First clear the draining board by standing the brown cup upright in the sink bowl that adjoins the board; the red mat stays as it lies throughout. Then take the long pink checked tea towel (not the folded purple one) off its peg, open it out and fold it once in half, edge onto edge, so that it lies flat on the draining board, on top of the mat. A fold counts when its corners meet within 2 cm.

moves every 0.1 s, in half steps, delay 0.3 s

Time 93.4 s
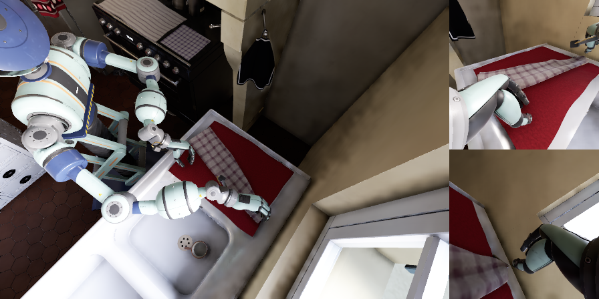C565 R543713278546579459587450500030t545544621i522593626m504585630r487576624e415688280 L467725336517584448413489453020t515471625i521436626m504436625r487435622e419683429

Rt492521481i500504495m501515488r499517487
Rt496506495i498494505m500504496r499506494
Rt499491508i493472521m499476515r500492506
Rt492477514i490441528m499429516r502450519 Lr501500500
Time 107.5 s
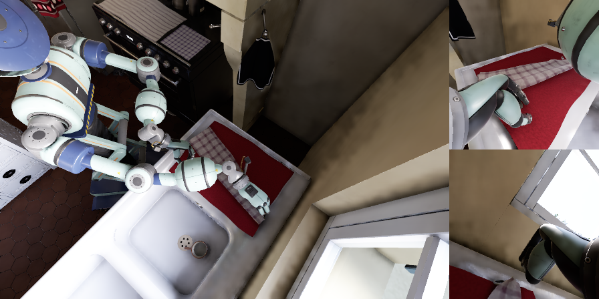C565 R548708282540581458551442436000t521544580i517548624m506543574r490540567e429688307 L467725336517584448413489453020t515471625i521436626m504436625r488435622e419683429

Ri500501500
Rt500500508i499509502m500500504
Rt499493528i499527505m499503521r500498513
Rt495470542i500541504m498524542r499508537 Lr500499499
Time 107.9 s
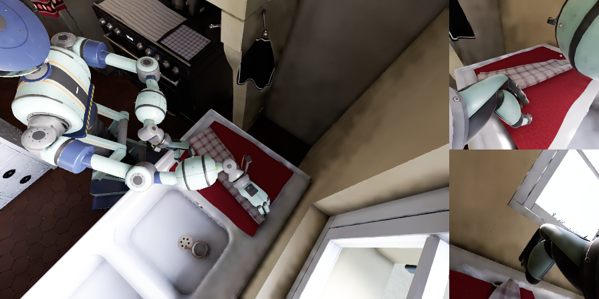C565 R547708282540581458550442436000t521544580i517548624m506543574r490540567e429688307 L467725336517584448413489453020t515471625i521436626m504436625r487435622e419683429

Rt495451534i502547499m498555544r497544553
Rt496452515i502533496m499551527r498561540
Rt499473501i502518496m500533507r499550516 Lr501499500
Rt500488498i503508498m500517500 Lr501499501
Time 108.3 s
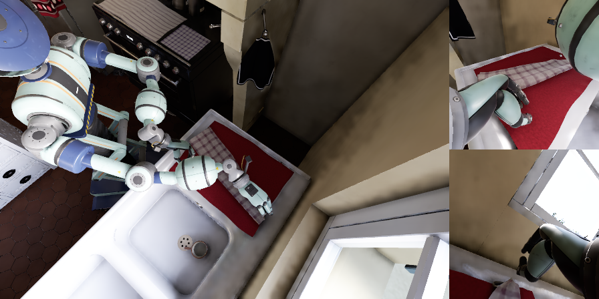C565 R547708282540581458551442436045t516518623i517587628m504567618r489550607e429688307 L467725336517584448413489453020t515471625i521436626m504436625r487435621e419683429

Rr500512498
Lr500500501
hold
Rt500502501i500497501m500498500r500498499
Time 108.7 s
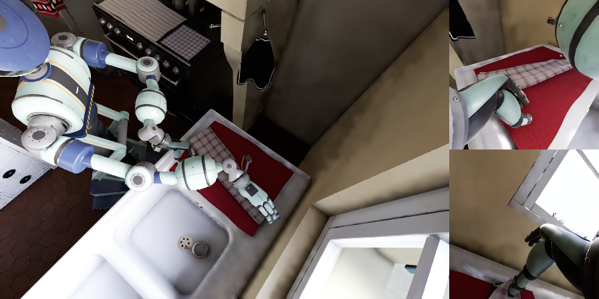C565 R547708282540581458551442436096t515489623i521605624m504605626r488601623e429688307 L467725336517584448413489453020t515471625i521436626m504436625r488434621e419683429

R488498498496496504500t500506502i500494501m500494500r500494500
R488500498490490508500t500509501i500491500m500491499r500491500 Lr499500500
R488502498486482514500t500511501i500492500m500490500r500490500
R488504498481476519500t499510500i500494499m500489500r500490500 Lr499501500
